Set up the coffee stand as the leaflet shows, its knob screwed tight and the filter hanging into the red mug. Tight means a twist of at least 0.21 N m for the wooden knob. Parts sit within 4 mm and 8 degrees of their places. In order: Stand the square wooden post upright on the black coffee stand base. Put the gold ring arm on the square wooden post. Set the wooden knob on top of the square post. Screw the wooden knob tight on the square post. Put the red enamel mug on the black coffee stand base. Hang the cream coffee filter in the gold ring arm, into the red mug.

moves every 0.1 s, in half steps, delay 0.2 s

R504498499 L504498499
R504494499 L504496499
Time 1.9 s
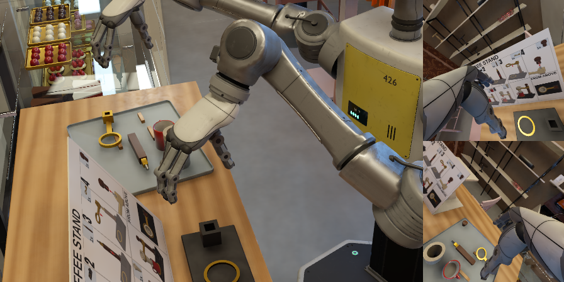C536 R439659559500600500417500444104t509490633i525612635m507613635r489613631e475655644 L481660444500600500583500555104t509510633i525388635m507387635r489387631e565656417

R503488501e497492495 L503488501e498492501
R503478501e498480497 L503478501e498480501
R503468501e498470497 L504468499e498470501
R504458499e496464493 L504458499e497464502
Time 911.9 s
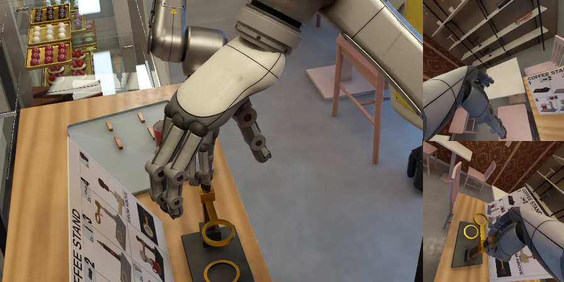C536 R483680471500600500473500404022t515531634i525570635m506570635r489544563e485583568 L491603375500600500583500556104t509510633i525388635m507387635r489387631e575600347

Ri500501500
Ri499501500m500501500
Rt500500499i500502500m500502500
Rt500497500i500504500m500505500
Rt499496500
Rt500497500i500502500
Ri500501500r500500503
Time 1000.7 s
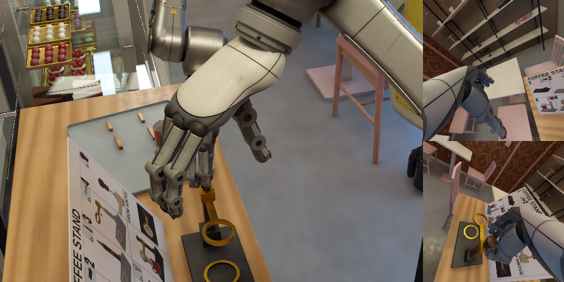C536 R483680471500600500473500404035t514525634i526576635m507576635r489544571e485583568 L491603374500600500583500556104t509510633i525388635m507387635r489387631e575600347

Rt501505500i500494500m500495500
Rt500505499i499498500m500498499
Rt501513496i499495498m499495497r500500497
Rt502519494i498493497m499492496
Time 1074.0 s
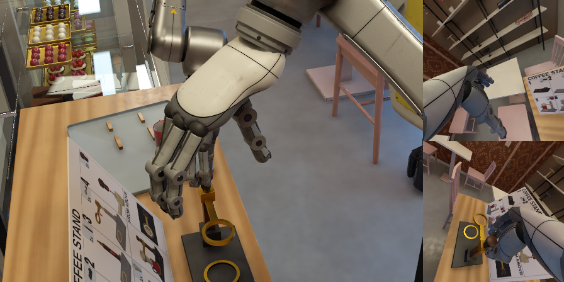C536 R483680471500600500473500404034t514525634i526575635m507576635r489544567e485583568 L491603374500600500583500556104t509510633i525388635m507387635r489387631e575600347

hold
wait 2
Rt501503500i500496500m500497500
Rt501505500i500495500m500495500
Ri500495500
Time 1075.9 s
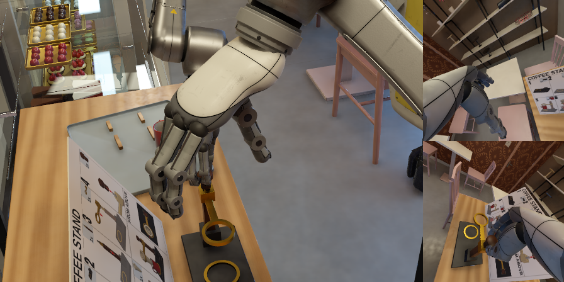C536 R483680471500600500473500404022t515531634i525569635m506569635r489544564e485583568 L491603374500600500583500556104t509510633i525388635m507387635r489387631e575600347

hold
Rt500500499i500501499m500501499
Ri500501500m500501500
Rt499496500i500506500m500506500
Rt499495500r500499502
Ri501504500r500499504
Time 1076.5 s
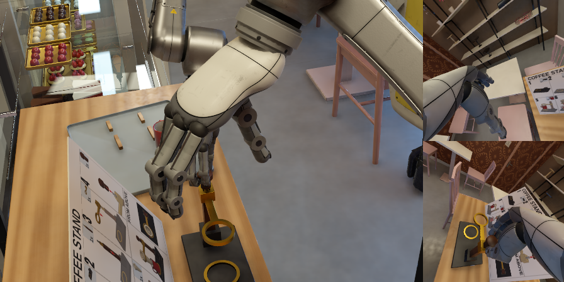C536 R483680471500600500473500404028t515528634i525572635m506572635r489544566e485583568 L491603374500600500583500556104t509510633i525388635m507387635r489387631e575600347

Rt500499500
Rm501500500r500500503
hold
hold
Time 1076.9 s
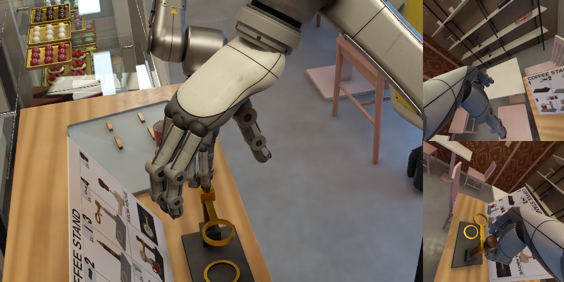C536 R483680471500600500473500404035t514525634i526576635m507576635r489543571e485583568 L491603374500600500583500556104t509510633i525388635m507387635r489387631e575600347

hold
Rt500503500i500497500m500497500
Rt501504500i500496500m500496500
Ri500496500m500496500
Rt500503500i500496500m500495500
Rt500503500i500496500
hold
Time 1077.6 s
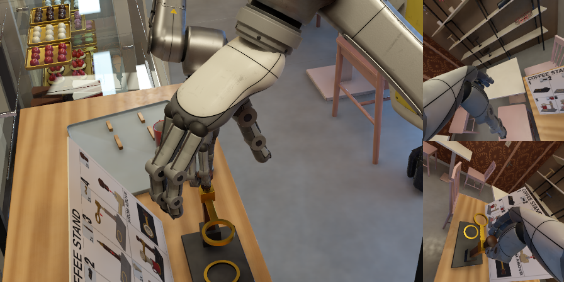C536 R483680471500600500473500404027t515529634i526571635m507572635r489543571e485583568 L491603375500600500583500556104t509510633i525388635m507387635r489387631e575600347

Rt500506499m500497499r500500499
Rt501514496i499495498m499494497r500500497
Rt502519494i498492497m499491496
Rt501518495r500500497
Rt501515496i499493498m500492498r500500497
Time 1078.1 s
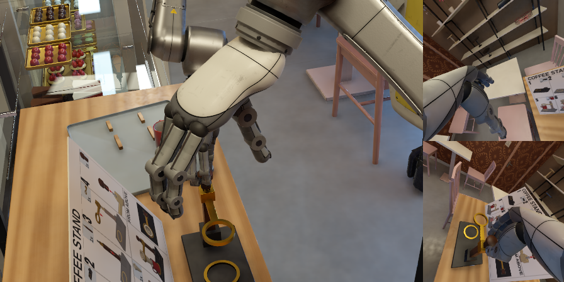C536 R483680471500600500473500404022t515531633i526569635m506570635r489543569e485583568 L491603375500600500583500556104t509510633i525388635m507387635r489387631e575600347

Rt501515496r500500497
Rt501515496r500500497
Rt500515496r500501497
Rt500514496m500493497r500501497
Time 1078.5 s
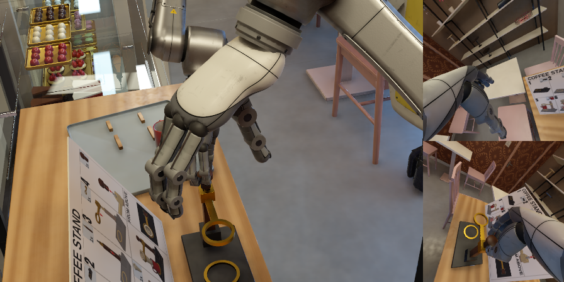C536 R483680471500600500473500404022t515531634i526569635m507569635r489543565e485583568 L491603375500600500583500556104t509510633i525388635m507387635r489387631e575600347

Rt500507498i499497499m500496498r500500499
Rt500501500i500501500m500499500r500499502
Rt500499500m500501500
Ri500501500
Ri500501500m500501500
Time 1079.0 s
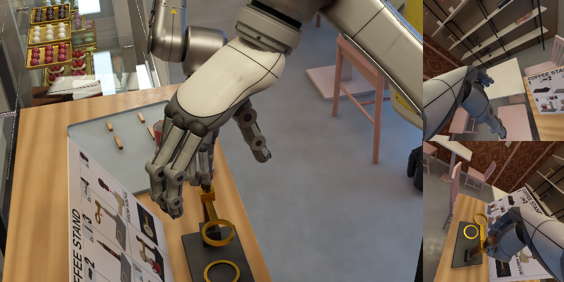C536 R483680471500600500473500404024t515530634i526570635m507570635r489543564e485583568 L491603374500600500583500556104t509510633i525388635m507387635r489387631e575600347

Rt500499500i500501500m500501500
Rt499496500i500504500m500505500
Rm500505500
Ri500503500r500500501
Ri500502500m500502500r500500503
Ri500502500r500500505
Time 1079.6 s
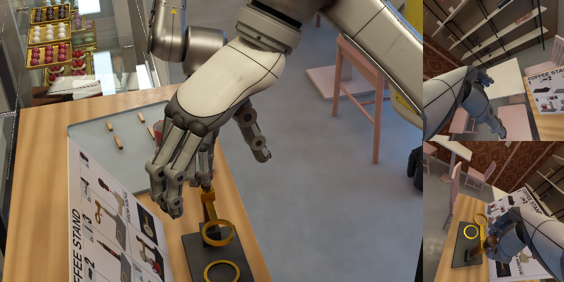C536 R483680471500600500473500404033t514526634i526574635m507575635r489543565e485583568 L491603374500600500583500556104t509510633i525388635m507387635r489387631e575600347

hold
Rr500500503
hold
Rt500503500i500498500m500497500
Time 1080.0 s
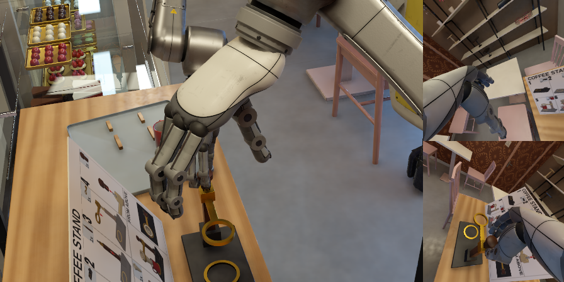C536 R483680471500600500473500404036t514525634i526576635m507577635r489543570e485583568 L491603374500600500583500556104t509510633i525388635m507387635r489387631e575600347

Rt501504500i500497500m500495500
Rt501504500
Rt501503500i500497500m500495500
Rt500503500i500497500m500496500
Rt500499500i500497500
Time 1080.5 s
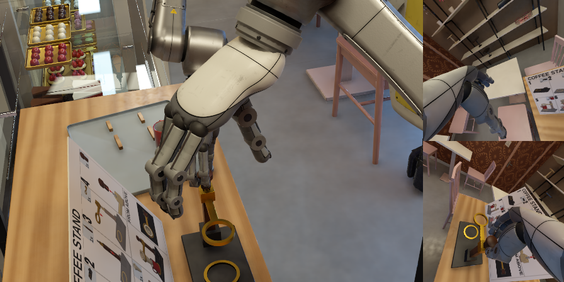C536 R483680471500600500473500404028t515528634i526573635m507572635r489543571e485583568 L491603375500600500583500556104t509510633i525388635m507387635r489387631e575600347

Ri500497501m500500499
Rt500507499i499499500m500496499
Rt501516496i499496498m500493497r500501497
Rt502518495i499494498m500491497r500500497
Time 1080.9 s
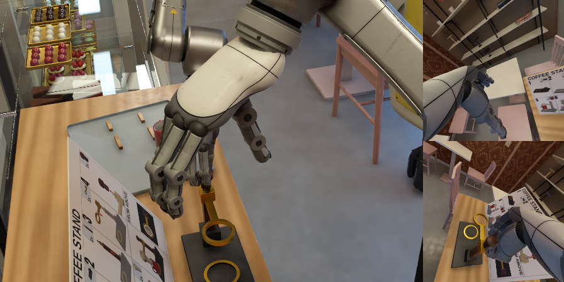C536 R483680471500600500473500404026t515528634i526570636m507570635r489543571e485583568 L491603374500600500583500556104t509510633i525388635m507387635r489387631e575600347

Rt501515496i499495498r500500497
Rt501515496i499494499m499491497r500500497
Rt501515496r500500497
Rt501515496r500500497
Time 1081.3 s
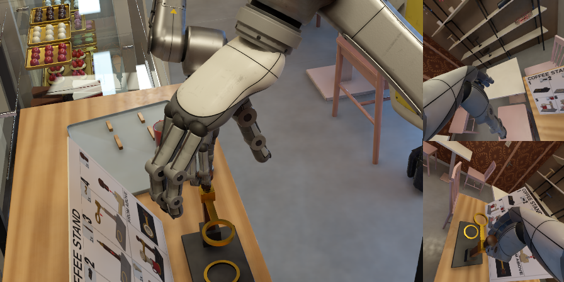C536 R483680471500600500473500404022t515531634i525570635m507569635r489543568e485583568 L491603375500600500583500556104t509510633i525388635m507387635r489387631e575600347

Rt501515496r500501497
Rt500507498i500497499m500496498r500500499
Rt500501500i500501500m501500500r500500502
Rt500499500m500501500
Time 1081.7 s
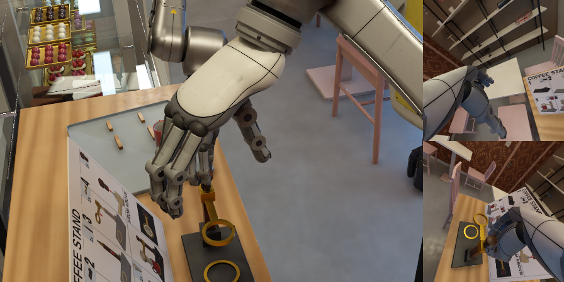C536 R483680471500600500473500404022t515531634i525569635m506569635r489544564e485583568 L491603374500600500583500556104t509510633i525388635m507387635r489387631e575600347

Ri500501500m500501500
Rt500499500i500501500m500501500
Ri500502500m500501500
Rt499496500i500504500m500505500
Rm500504500
Rm500504500
